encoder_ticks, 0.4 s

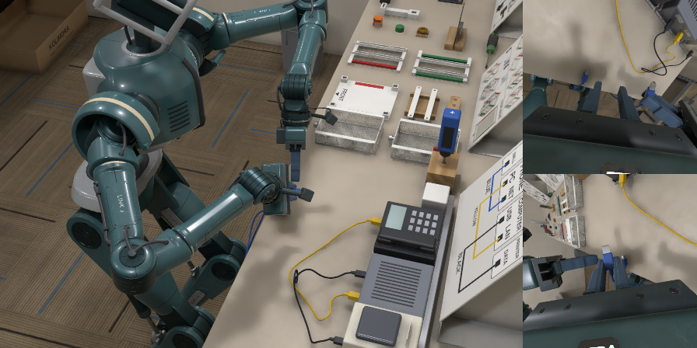R joints 60 58 -65 124 -87 50 -134, 400 -72 159, 15 75 -65, 25 -66 -71, 15. L joints 100 33 -101 120 -92 58 -78, 387 11 145, 12 -38 -92, 23 -89 40, 30. Torso joints 346. Base. Camera 753 -1365 1293, -24 74 -63, 95 31 0
2733,2704,1305,3458,1059,2620,526,15,3182,2428,896,3408,1004,2709,1159,30,346,0,0,2048

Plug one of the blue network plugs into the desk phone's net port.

2720,2777,1343,3454,1153,2636,435,0,3193,2264,830,3308,1072,2875,1122,30,345,0,0,2048
